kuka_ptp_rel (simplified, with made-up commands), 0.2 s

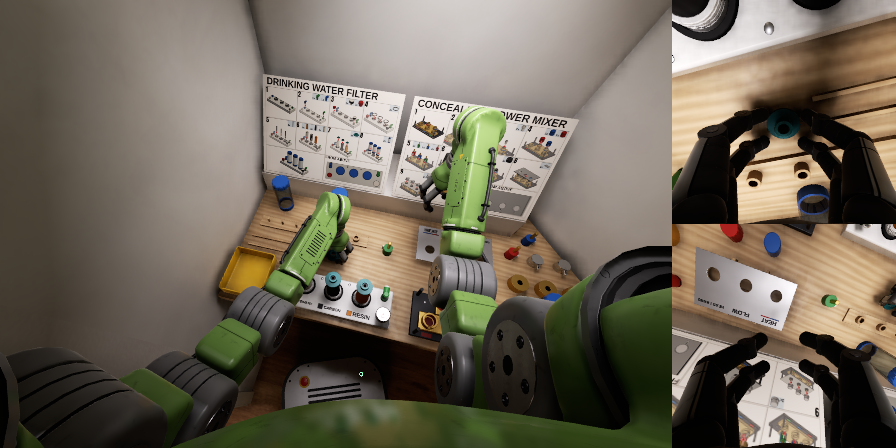R joints 19 2 50 65 108 161 0, 509 -341 214, 0 0 -100, 1 100 0, 35, tips 19 -25 147, 18 25 147, -18 25 147, -18 -25 146. L joints -31 9 32 45 147 104 54, 479 -45 20, 0 0 -100, 58 82 0, 34, tips 19 25 147, 18 -25 147, -18 -25 147, -18 25 146. Torso joints 833. Base. Camera 101 -10 844, 51 -6 -86, -12 -99 0

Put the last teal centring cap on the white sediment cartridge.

R: GRIP(34.9)
L: PTP_REL {A1 -0.11, A2 0.25, A3 -0.49, A4 -0.19, A5 0.28, A6 -0.60, A7 0.39}
L: GRIP(34.3)
